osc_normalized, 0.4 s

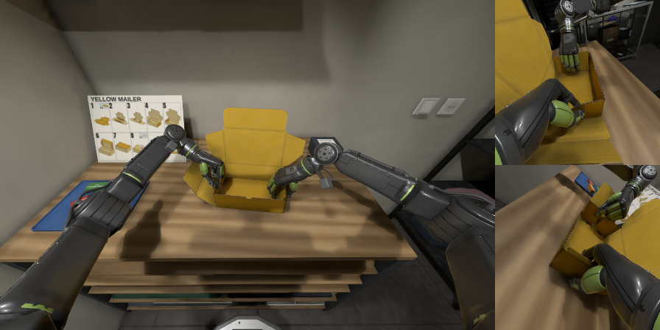R 499 -128 21, -1 2 -100, 14 99 2, 23, tips 17 36 124, 21 73 126, 4 74 126, -13 73 121, -27 72 109. L 519 113 59, -43 -17 -89, -15 98 -11, 0, tips 16 -40 124, 17 -52 126, 7 -45 63, -10 -43 56, -22 -42 51. Base. Head 0 40. Camera 108 0 501, 77 0 -64, 0 -100 0

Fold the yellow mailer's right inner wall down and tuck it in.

[0.000, -0.003, 0.000, 0.000, 0.000, 0.000, 1.00, 0.029, 0.208, -0.122, -0.004, -0.118, -0.041, 0.006, -0.060, -0.021, 0.005, -0.043, -0.005, 0.000, -0.010, 0.000, -0.001, -0.003, 0.001, 0.000, 0.000, 0.000, 1.00, 0.000, 0.000, 0.000, 0.000, 0.000, 0.000, 0.000, 0.000, 0.000, 0.000, 0.000, 0.000, 0.000, 0.000, 0.000, 0.000, 0.000, 0.000, 0.000, 0.000]
